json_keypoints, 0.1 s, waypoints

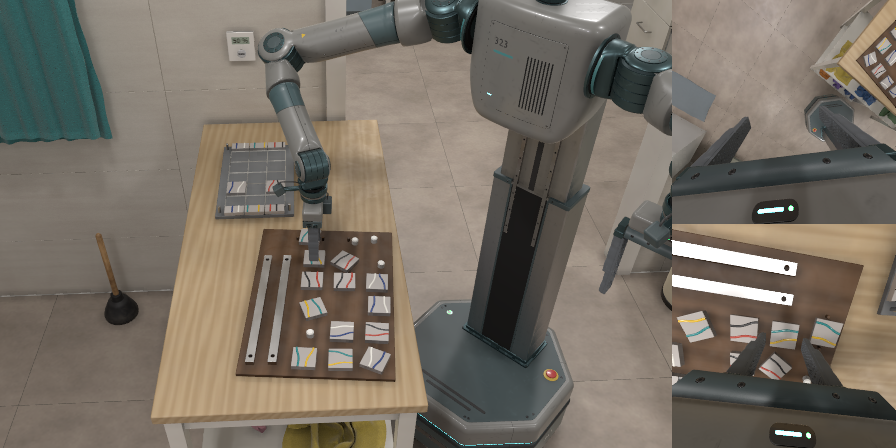R 470 -315 60, 0 0 -100, -76 -65 0, 66. L 539 488 477, 0 0 -100, 0 -100 0, 128. Base. Camera 1397 626 1262, -56 -52 -65, -68 73 0
{"right": {"points": [469.6, -314.4, 179.9, 502.8, -286.5, 60.0, 437.3, -342.7, 59.8]}, "left": {"points": [539.1, 488.2, 596.7, 538.9, 414.0, 476.8, 538.8, 562.0, 476.5]}, "base": [0.0, 0.0, 0.000]}

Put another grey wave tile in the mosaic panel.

{"right": {"points": [469.0, -314.2, 167.3, 501.8, -286.8, 47.1, 436.1, -342.7, 47.4]}, "left": {"points": [539.0, 487.7, 596.7, 538.8, 413.6, 476.8, 538.7, 561.6, 476.6]}, "base": [-0.1, -0.1, 0.000]}
